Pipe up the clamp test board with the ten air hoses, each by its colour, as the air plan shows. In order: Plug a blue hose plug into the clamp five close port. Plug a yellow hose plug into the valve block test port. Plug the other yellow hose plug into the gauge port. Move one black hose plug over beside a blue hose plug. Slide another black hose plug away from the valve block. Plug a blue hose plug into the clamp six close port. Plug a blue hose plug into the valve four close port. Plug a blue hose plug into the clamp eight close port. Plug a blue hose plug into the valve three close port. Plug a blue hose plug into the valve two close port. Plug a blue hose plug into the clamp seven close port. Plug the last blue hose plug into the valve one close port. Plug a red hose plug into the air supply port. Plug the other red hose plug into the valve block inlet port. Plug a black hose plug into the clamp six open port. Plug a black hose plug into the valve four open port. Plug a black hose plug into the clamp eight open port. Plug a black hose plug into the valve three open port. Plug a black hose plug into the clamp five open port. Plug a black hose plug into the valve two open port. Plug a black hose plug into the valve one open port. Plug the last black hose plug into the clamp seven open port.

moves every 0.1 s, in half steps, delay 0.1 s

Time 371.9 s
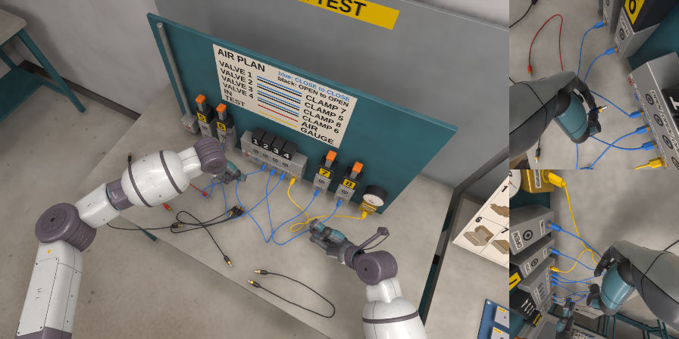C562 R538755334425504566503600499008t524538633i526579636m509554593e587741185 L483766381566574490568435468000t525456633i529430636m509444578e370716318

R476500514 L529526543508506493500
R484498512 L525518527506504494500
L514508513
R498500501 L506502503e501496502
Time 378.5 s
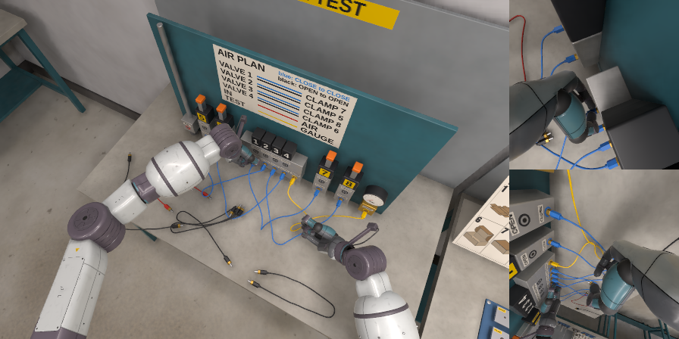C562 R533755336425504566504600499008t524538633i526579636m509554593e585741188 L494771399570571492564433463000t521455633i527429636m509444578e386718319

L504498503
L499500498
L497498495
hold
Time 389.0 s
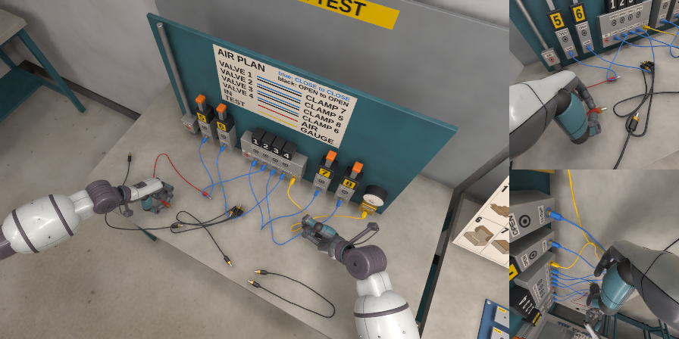C562 R533755337425504566503600499008t524538633i526579636m509554593e586741188 L411781363527595486448502415000t525457633i527429636m509445584e297703277

hold
R490500506 L484490509t500497499i500503498
R476500511 L464480518498496501500m500500499
R464500518 L443470525498494501500t500496499i500504498m500500497
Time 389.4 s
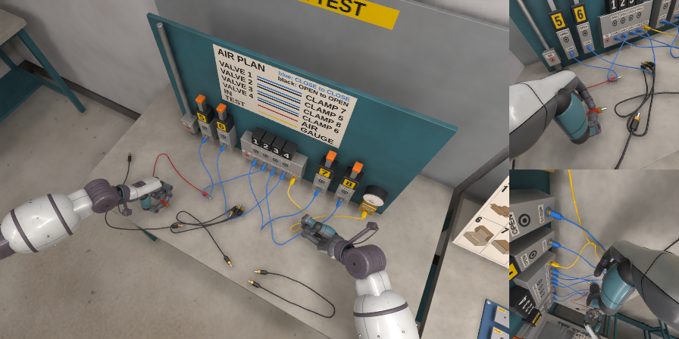C562 R531755338425503566503600499008t524538633i526579636m509554593e585741189 L408779364527595486449502414000t525457633i527430636m509445584e296702276

R458500524 L432464529497492502500
R458500528 L426462535497492502500m500499497
R456500527 L430460539498492501500i501504498
R456500525 L434466542498492501500
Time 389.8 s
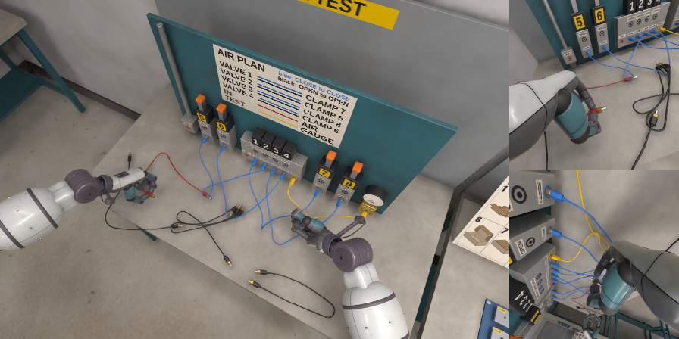C562 R523755343425503566503600499008t524538633i526579636m509554593e582742196 L394772371527595485453500412000t525457633i527430636m509444580e293698272

R455500523e487498530 L436468541497492502500
R454500521 L434466542497492502500
R453500522 L431462544497492504500
R451500523 L430460547498492504500
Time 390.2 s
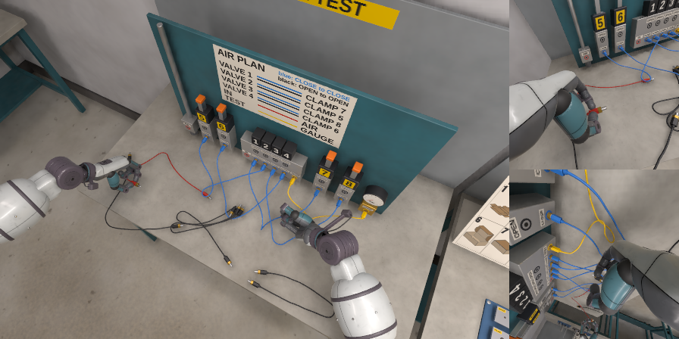C562 R513755347425504566503600499008t524538633i526579636m509554593e579743202 L380765380527595485459497409000t525457633i527430636m509444580e292697270

R454500524 L433464547497492502500
R455502526 L436470550497490502500
R455502526e480498534 L438474553497490502500
R455500526 L435474555497488504500m500500499
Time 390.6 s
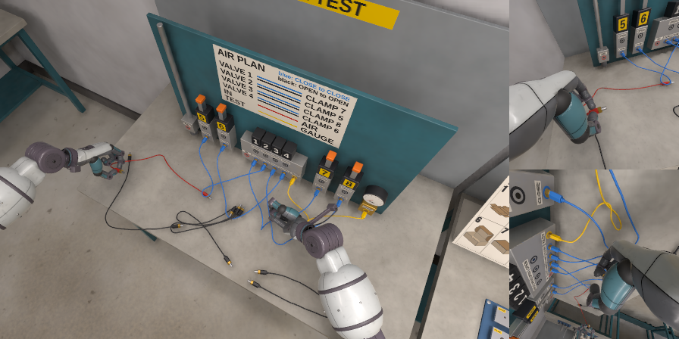C562 R504755353425503566503600499008t524538633i526579636m509554593e574743209 L367758390527595484464494407000t525457633i527430636m509444580e293697272

R456500525500500500500 L431470557497488504500e513498518
R455500523 L430468555498486504500t501496498i501505498
R455498523 L435468555498486501500t501495497i501506497
R454502521 L436478554497486502500t501494497
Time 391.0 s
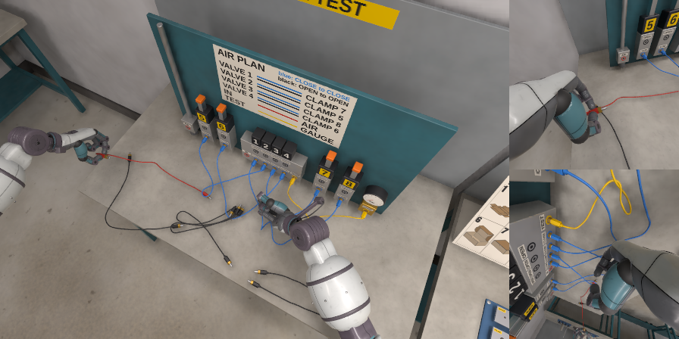C562 R495755357424503565503600499008t524538633i526579636m509554593e570743215 L353752401528595484473492404000t525457633i527430636m509444579e296697277

R454500524 L437476556497488502500t500493497i501507496m500500499
R454502524 L439478555497488504500t500492497i501508496e529502534
R452502525e477496536 L438476553498486504500
R454500524 L436472557497486504500
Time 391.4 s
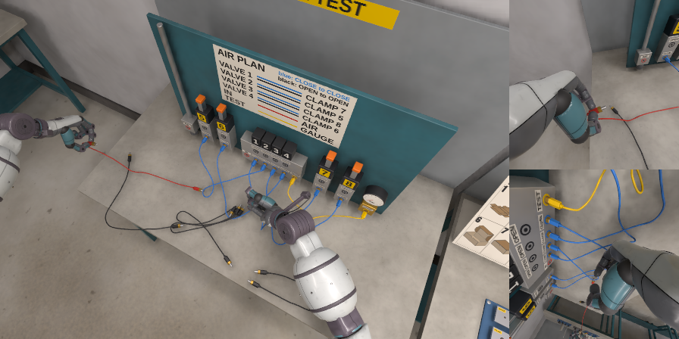C562 R485756362424504565503600498008t524538633i526579636m509554593e565744222 L340748412528595484482489402000t525456633i527430636m509444579e302699284

R455494526500500500500 L436468561497486504500
R456506525 L442482560497486504500
R455502526 L446482563497486504500
R460500523500500500500 L452486557497488504500
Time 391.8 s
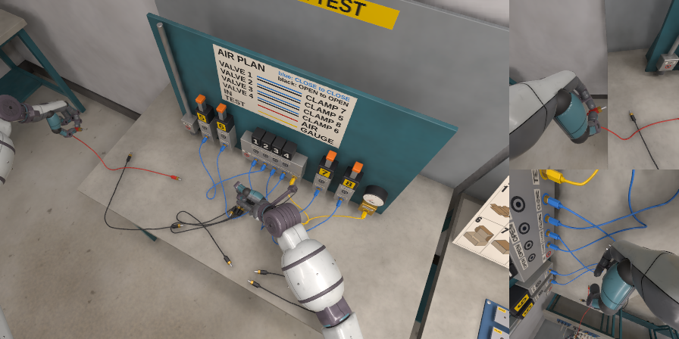C562 R476756367424504565503600498008t524538633i526579636m509554593e558743228 L328743424529594484491486401000t525456633i527430636m509444578e315698295

R467496519 L460486550497490504500
R476496514 L469488538500492504500
R482498508 L479490528500496504500
R489500504e497494506 L486496515500498504500
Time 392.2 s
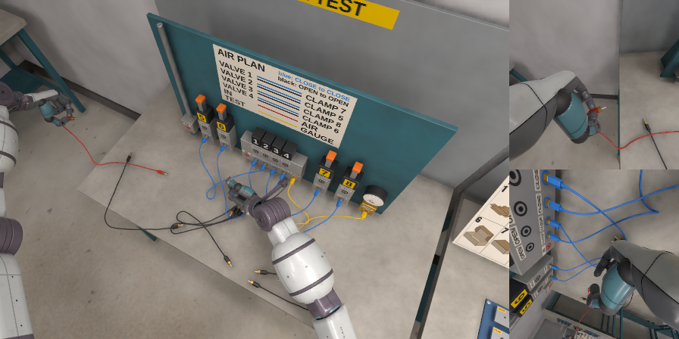C562 R470755371424504565503600498008t524538633i526579636m509554593e554743232 L320740432530594485497485401000t525456633i527430636m509444578e335693308

hold
hold
Lt500496498i501507496
L498500501t500498499i501505497
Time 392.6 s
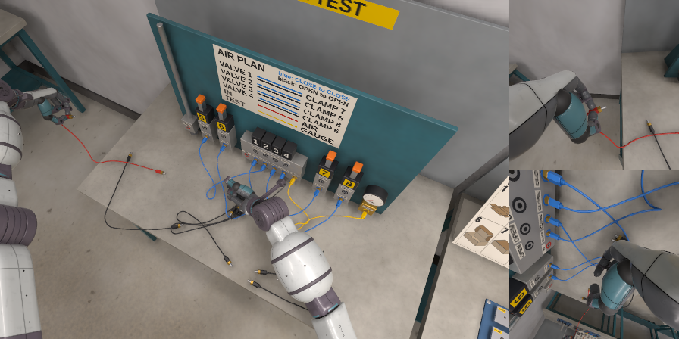C562 R470755371424504565503600498008t524538633i526579636m509554593e555742233 L320740433529594485497485401000t525456633i527430636m509444578e340690311

Lm500500501
hold
hold
hold
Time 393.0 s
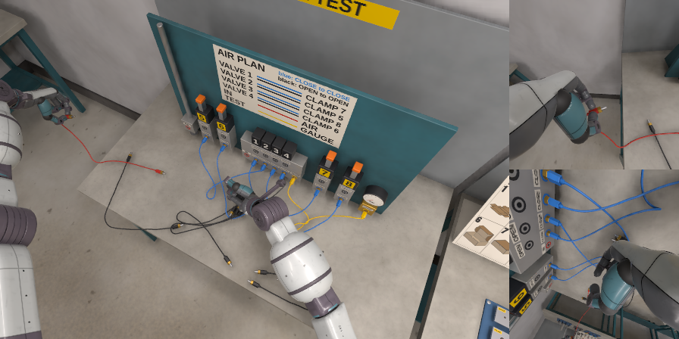C562 R470755371424504565503600498008t524538633i526579636m509554593e555742233 L320740433529595485497485401000t525457633i527430636m509444579e340690311

L503500501500498500500
L514502504500494500500t500496498
L526504501500490500500
L541506500499484498500t500494498i501506496
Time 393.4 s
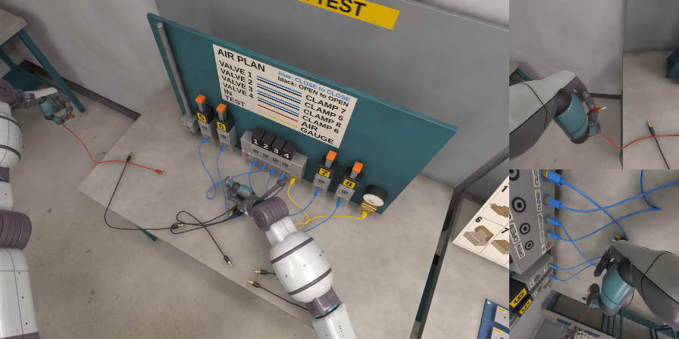C562 R470755371424504565503600498008t524538633i526579636m509554593e554742233 L323740434529595486501485401000t525457633i527430636m509444579e332694307

L562510500497476499500t501493498i502508496m500500499
L580514499497472499500t501492497i502509495
L591516495499470498500t501492496e456508470
L589518491499468498500t501491496i502511494
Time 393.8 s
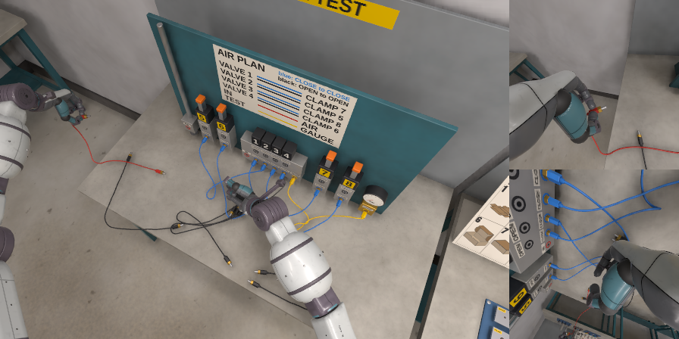C562 R470755371424504565503600498008t524538633i526579636m509554593e554742233 L338743434531595489519483403000t525456633i528430636m509444578e321698300

L588516489499468498500
L585520489499468498500
L585522489496470498500
L586526486495470498500
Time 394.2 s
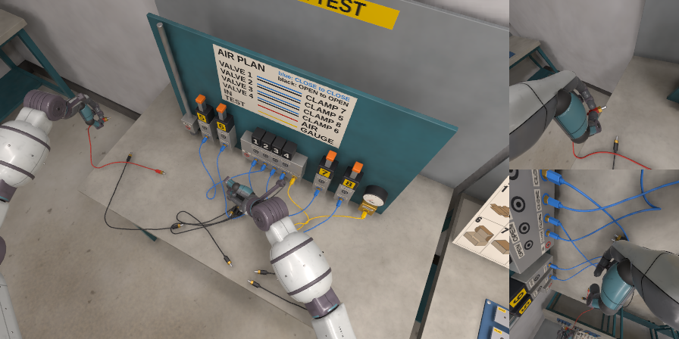C562 R469755371424504565503600498008t524538633i526579636m509554593e554741232 L355747431533594496540482410000t525456633i528430636m509444578e319699298

L588526480495470498500e513500511
L586524477495470498500
L584524473495472498500
L584526471494472497500
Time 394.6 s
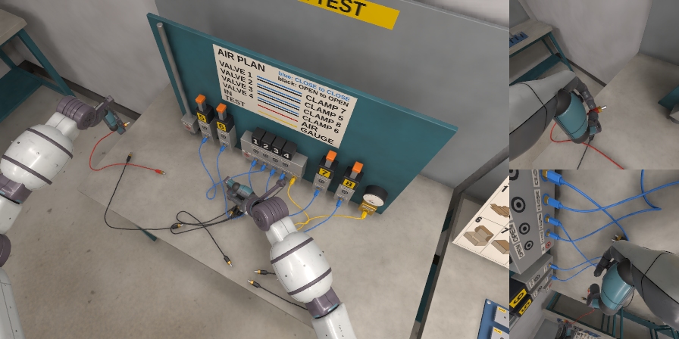C562 R470755371424504565503600498008t524538633i526579636m509554593e554742233 L373752427535594500558479421000t525456633i528430636m509444578e321699300

L583528472492472498500
L580530475492472498500e537504525
L580536480493472499500
L580538487493472499500
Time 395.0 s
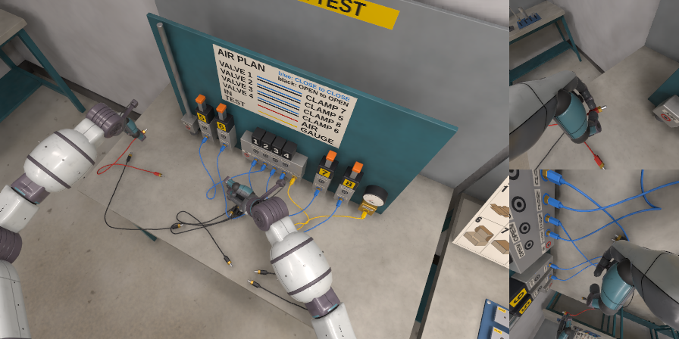C562 R470755371424504565503600498008t524538633i526579636m509554593e554741233 L389758422536593503572474436000t525456633i528430636m509444578e328701304

L579538494492472498500
L580534503494476497500
L580532512495484496500e570510534
L578530520497492495500
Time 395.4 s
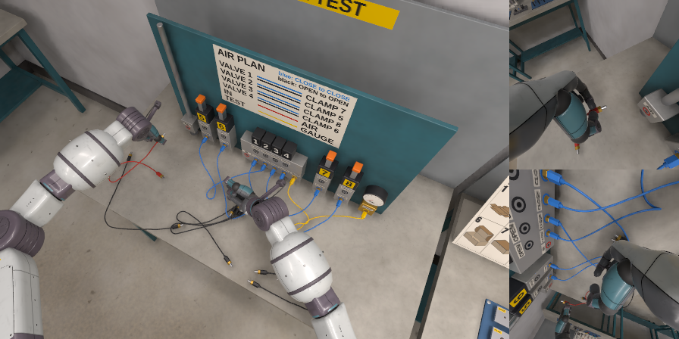C562 R470755371424504565503600498008t524538633i526579636m509554593e554742233 L406766422538592505581470450000t525456633i528430636m509444578e341704311

L569526525497496495500
L557524523497496495500
L541518520
L525512516501498497500
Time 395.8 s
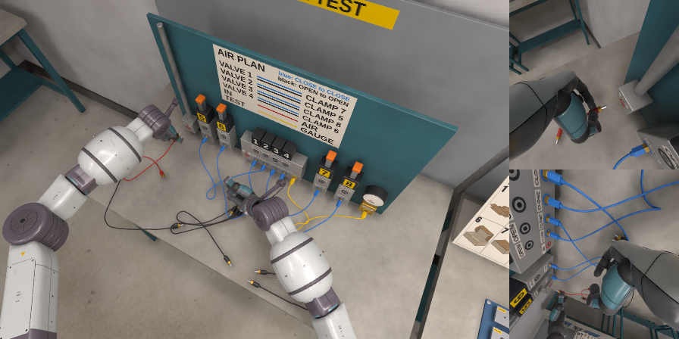C562 R470755371424504565503600498008t524538633i526579636m509554593e554742233 L418771427541591504581466453000t525456633i528430636m509444578e354707315

L512504509t500494497i501508494
Lt500497499i500505497
L500498500
hold
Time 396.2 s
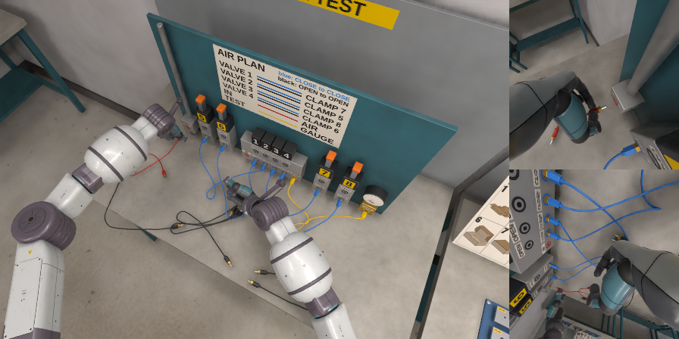C562 R470755371424504565503600498008t524538633i526579636m509554593e554742233 L420771428541591505581465453000t525456633i527430636m509444578e356707316

hold
hold
L499500498
hold
hold
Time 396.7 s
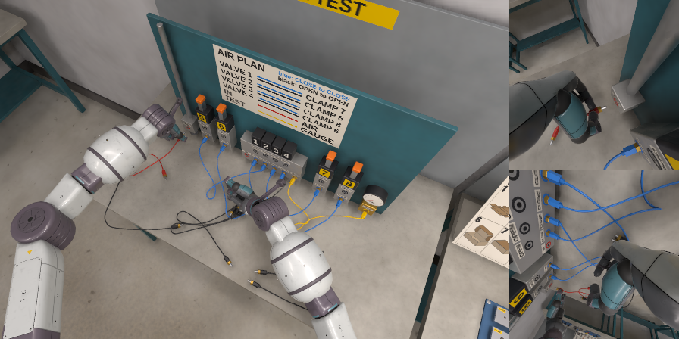C562 R470755371424504565503600498008t524538633i526579636m509554593e554742233 L419771428541591505581466453000t525456633i527430636m509444578e355707316

hold
L503504510503498501500
L508506518503496501500
L509504520
L508502518
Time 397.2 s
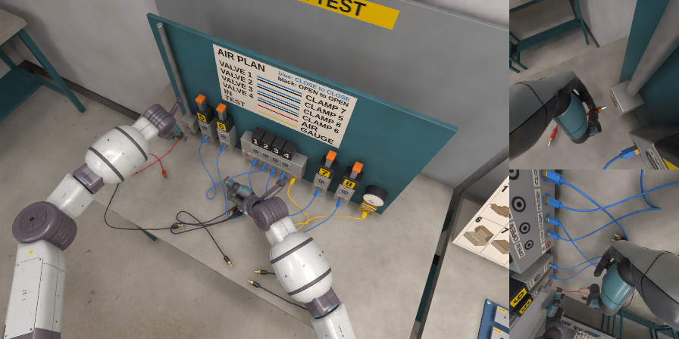C562 R469755371424504565503600498008t524538633i526579636m509554593e554742233 L420772430541591506582466454000t525457633i527430636m509444578e359708317

L505500513
L503500510
L500498509
L503498510
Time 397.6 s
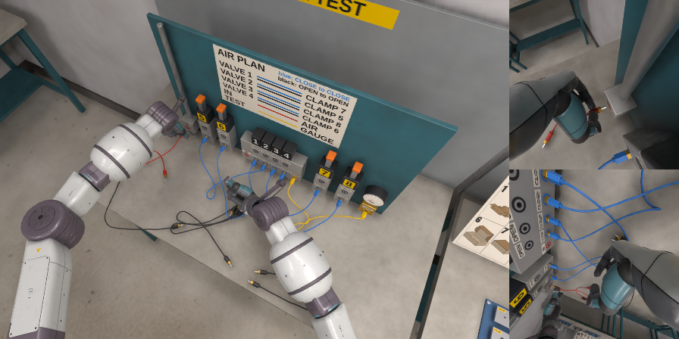C562 R470755371424504565503600498008t524538633i526579636m509554593e554742233 L421772433541591506582466454000t525457633i527430636m509444578e362708317

L505498509
L504500507
hold
Lt500495498i501505497
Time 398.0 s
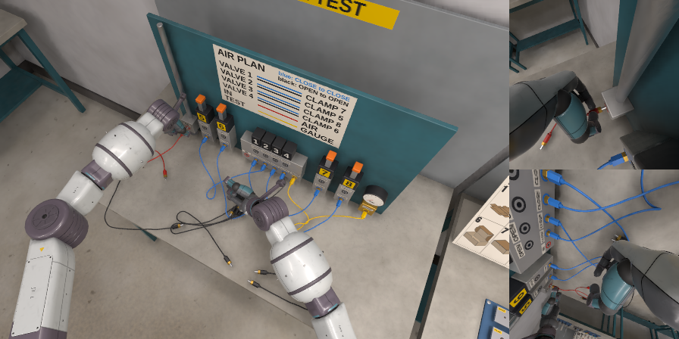C562 R470755371424504565503600498008t524538633i526579636m509554593e554742233 L422772435541591506582466454000t525457633i527430636m509444578e364708318

Lt500496498
hold
Lt500495498i501506497
L502500503t501492497i502508495m500500501
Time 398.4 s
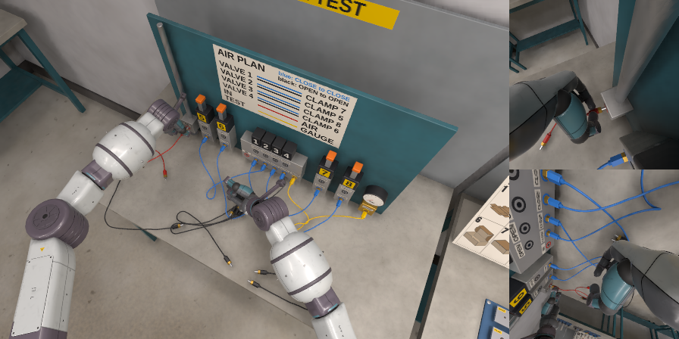C562 R470755371424504565503600498008t524538633i526579636m509554593e554742233 L422772435541591506582466454000t525457633i527430636m509444578e364708318

L503500505i502509495
L504500507t502490496i502510494
L504500507t502488495i502512493
L508500509t502486494i502514492m500500499
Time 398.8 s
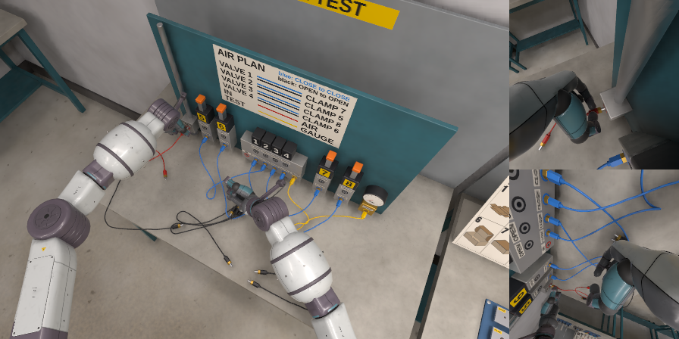C562 R469755371424504565503600498008t524538633i526579636m509554593e554742233 L422772435541591506582466454000t524456633i528430636m509444579e365708318

L510500513t503484492i502516490
L511502515t504483491i502517489
L510502517502500499500t505481490i502519488
L511500519
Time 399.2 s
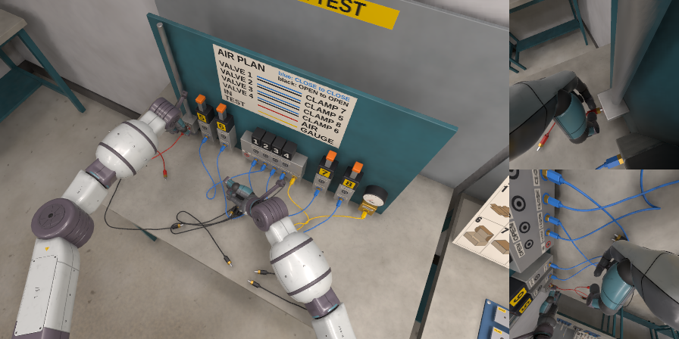C562 R469755370424504565503600498008t524538633i526579636m509554593e554742233 L423772437541591507582466454000t521456633i528430636m509444578e368708319

L512500521t506481490
L511500519
hold
hold
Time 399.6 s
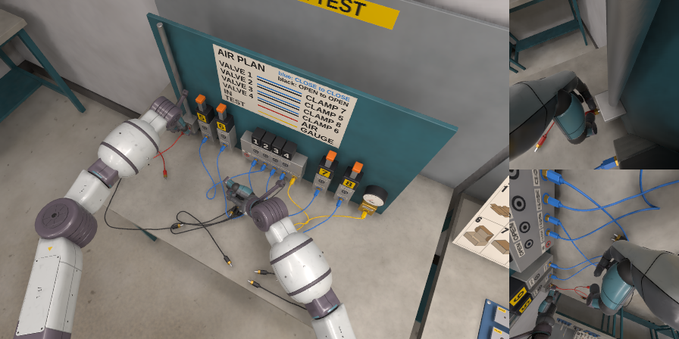C562 R469755370424504565503600498008t524538633i526579636m509554593e554742233 L424772438541591507582466454000t517456633i528431636m509444578e370708319

hold
L511502512e516490505
L513502511
L515502510
L514502508
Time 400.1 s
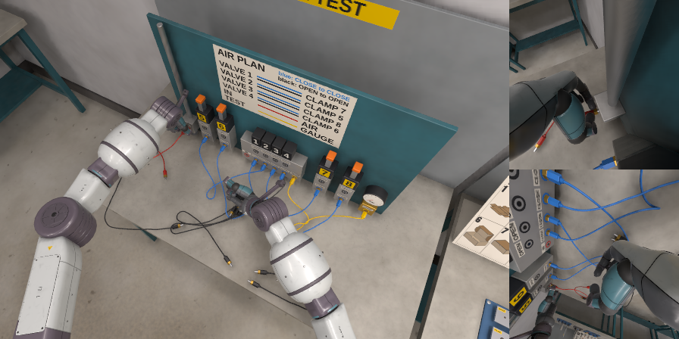C562 R469755370424504565503600498008t524538633i526579636m509554593e554742233 L424772438541591507582467454000t518455633i528431637m509444578e370707319

L515502510
L516502512
hold
hold
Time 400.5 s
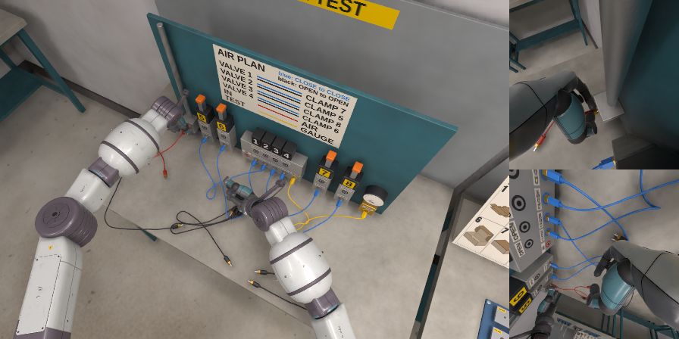C562 R469755370424504565503600498008t524538633i526579636m509554593e554742233 L424772438541591507582466454000t518455632i528430637m509444578e371707319

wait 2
L513502511t509480489i503520486
L515502514i503521486
L516502516
Li504521485
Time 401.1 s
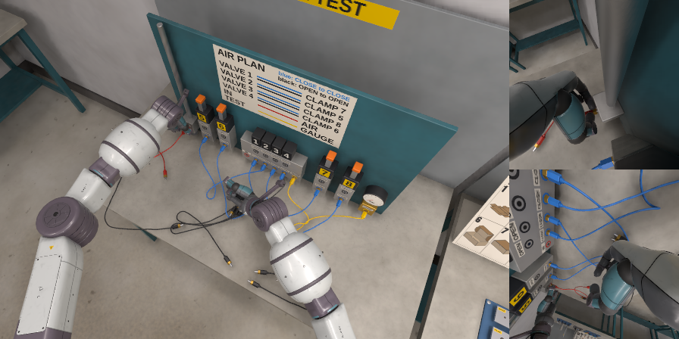C562 R469755370424504565503600498008t524538633i526579636m509554593e554742233 L425772439541591507582466454000t517455632i528430637m509444578e372707320

hold
hold
L510502506
L508504502
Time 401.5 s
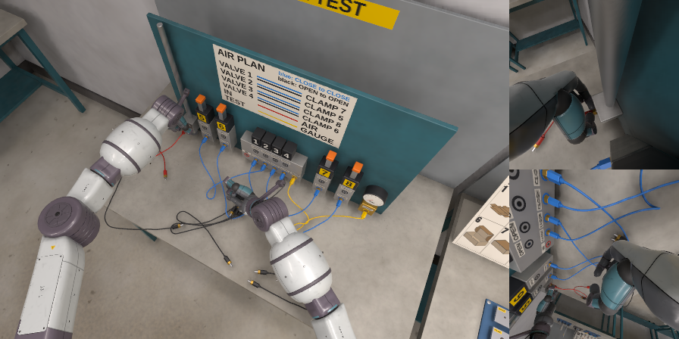C562 R469755370424504565503600498008t524538633i526579636m509554593e554742233 L425772439541591507582466454000t517455632i527430637m509444578e372707320

L503504498
L502504495
hold
L503504498
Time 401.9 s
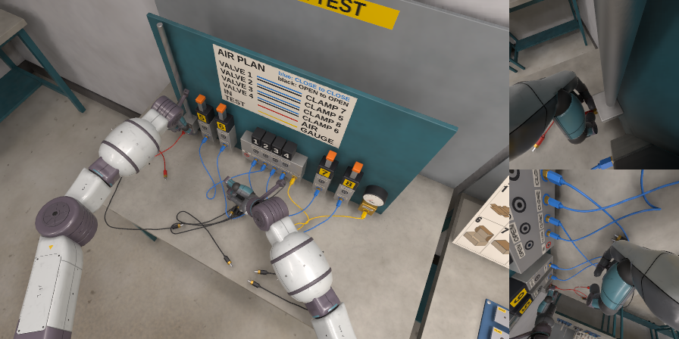C562 R470755371424504565503600498008t524538633i526579636m509554593e555742233 L425772439541591508582466454000t519455632i528430637m509444578e370707319

hold
L503504498
Lt506484492i503516489
Lt502494498i501506497
Lt500501500i501500500
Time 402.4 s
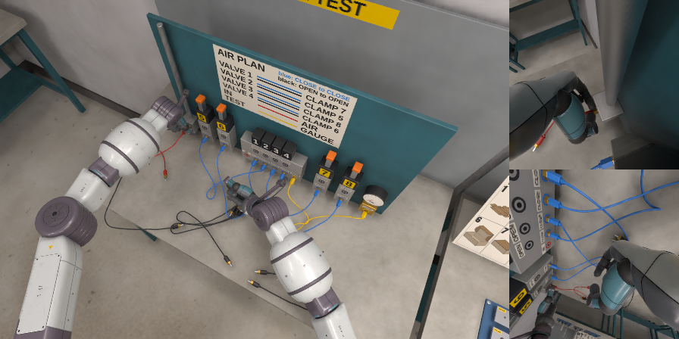C562 R470755371424504565503600498008t524538633i526579636m509554593e554742233 L425772439541591507582466454000t519456633i527430637m509444578e370707319

Li501499500
Lt500501500i500499500
Lt500501500i500499500
Lt500503500i500497500
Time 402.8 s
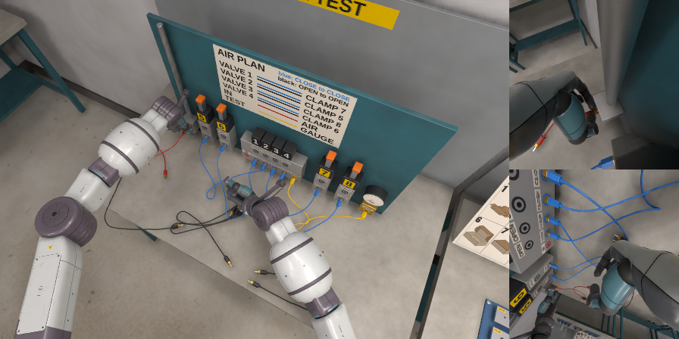C562 R470755371424504565503600498008t524538633i526579636m509554593e554742233 L425772438541591507582466454000t519457633i528429637m509444578e370707319

Lt501508500i498491499m500501504
Lt503510501i498489499m500500507
Lt504506501i498494499m500500507
Lt503500500i499499499m500500508
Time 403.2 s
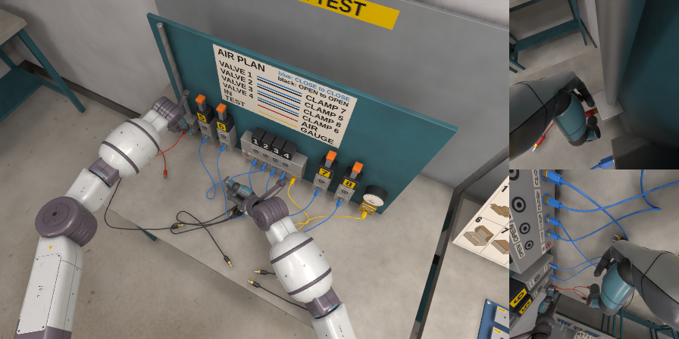C562 R470755371424504565503600498008t524538633i526579636m509554593e554742233 L425772438541591507582466454014t522466633i526419636m509445585e370708319

Lt502497500i500502500m500500507
Lt501497500m500501506
Li500501500
hold
